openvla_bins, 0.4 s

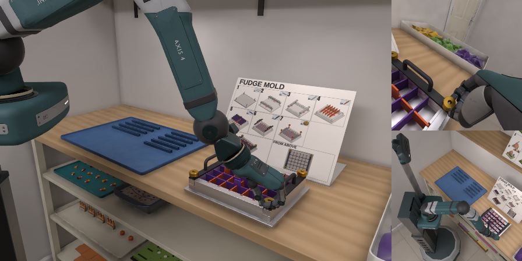R 169 169 727, 15 80 58, 87 17 -46, 6, tips 11 36 122, 21 66 127, 6 47 119. Base. Camera 1309, 0 -95 -33

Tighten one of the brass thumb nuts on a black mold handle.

128 128 129 128 129 127 90 128 113 130 129 135 128 128 146 132 128 128 128
